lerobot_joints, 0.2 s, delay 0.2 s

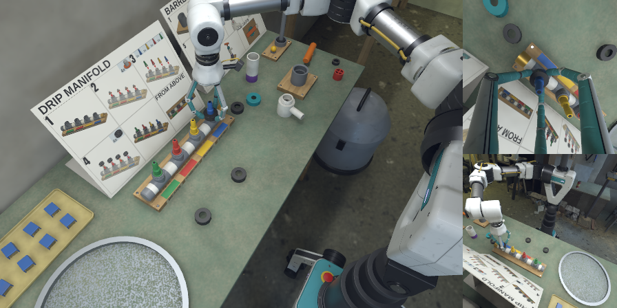R joints 100 36 -96 79 -86 87 121, 619 -140 75, 0 0 -100, -20 98 0, 37, tips 0 -25 199, 21 10 199, -21 16 200. Torso joints 279. Base. Camera 223 403 827, 29 -49 -82, -85 -52 1
{"j1.pos": 99.7, "j2.pos": 36.1, "j3.pos": -96.2, "j4.pos": 79.1, "j5.pos": -86.2, "j6.pos": 87.0, "j7.pos": 120.9, "grip.pos": 21, "thumb_x.pos": 0.0, "thumb_y.pos": -25.4, "thumb_z.pos": 199.0, "index_x.pos": 21.3, "index_y.pos": 9.5, "index_z.pos": 198.8, "middle_x.pos": -20.7, "middle_y.pos": 16.1, "middle_z.pos": 199.5, "t1.pos": 278.6, "forward.pos": 0.0, "left.pos": 0.0, "turn_left.pos": 0.0}

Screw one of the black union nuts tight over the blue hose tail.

{"j1.pos": 100.0, "j2.pos": 36.4, "j3.pos": -95.7, "j4.pos": 79.5, "j5.pos": -86.2, "j6.pos": 87.3, "j7.pos": 113.6, "grip.pos": 25, "thumb_x.pos": 0.0, "thumb_y.pos": -28.1, "thumb_z.pos": 199.1, "index_x.pos": 24.7, "index_y.pos": 11.3, "index_z.pos": 198.9, "middle_x.pos": -23.8, "middle_y.pos": 18.0, "middle_z.pos": 199.7, "t1.pos": 278.6, "forward.pos": 0.0, "left.pos": 0.1, "turn_left.pos": 0.0}
